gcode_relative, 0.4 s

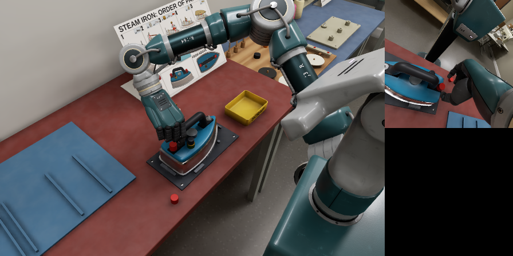R 441 -89 135, -1 0 -100, -96 28 1, 26, tips 15 18 124, 16 75 126, 7 43 74, -10 41 66, -21 39 59. Base. Camera 113 308 707, 38 -57 -72, -83 -56 0

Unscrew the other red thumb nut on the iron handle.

G91 G1 X-0.1 Y1.4 Z-10.0 A0.3 B-0.3 C-0.5 S25.7
